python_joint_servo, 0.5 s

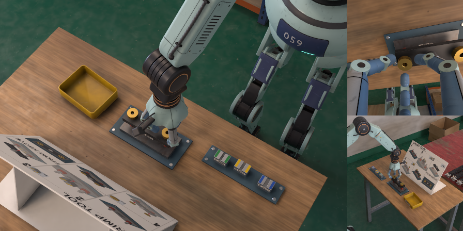R joints 15 41 93 4 39 113, 507 -145 88, 0 0 -100, -65 -76 0, 38, tips 0 -27 147, 23 14 146, -24 13 146. Torso joints 280. Base. Camera 996 180 1191, -42 -26 -87, -54 84 1
arm.servo_j([0.268, 0.718, 1.623, 0.062, 0.672, 1.968])
arm.gripper.move(0.038)
arm.move_thumb(0.000, -0.027, 0.147)
arm.move_index(0.023, 0.014, 0.146)
arm.move_middle(-0.024, 0.013, 0.146)
torso.move(0.280)
base.move(0.000, 0.000, 0.000)

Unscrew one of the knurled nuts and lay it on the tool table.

arm.servo_j([0.267, 0.733, 1.623, 0.062, 0.655, 2.686])
arm.gripper.move(0.033)
arm.move_thumb(0.000, -0.022, 0.147)
arm.move_index(0.019, 0.012, 0.146)
arm.move_middle(-0.020, 0.011, 0.147)
